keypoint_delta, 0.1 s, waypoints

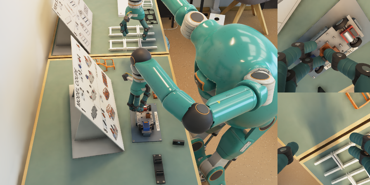R -10 830 1316, 0 100 0, -90 0 44, 78, tips 0 -48 145, 12 47 146, -12 47 146. L 14 918 931, 0 100 -1, 65 1 76, 3, tips 0 8 144, 12 -18 147, -12 -4 143. Base. Camera 1002, 1 67 74, 100 -1 0

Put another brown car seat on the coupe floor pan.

R500500499500501502499500500t500499500i500500500m500500500 L501520499495501498501501505t500489494i500500499m500517490 B499500500
